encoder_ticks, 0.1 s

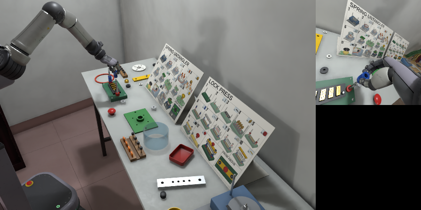R joints 130 8 8 94 99 43 -37, 575 -238 177, 23 5 -97, 25 -97 1, 14, tips 13 25 105, 20 50 105, 5 53 105, -9 36 46. Torso joints 810. Base. Camera -388 -1245 887, 66 49 -57, 59 -81 -2
3527,2137,2136,3121,3176,2536,1631,14,13,25,105,20,50,105,5,53,105,-9,36,46,810,0,0,2048

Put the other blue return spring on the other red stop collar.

3521,2136,2132,3122,3168,2530,1641,1,14,33,102,19,47,103,5,49,104,-9,36,46,810,0,0,2048
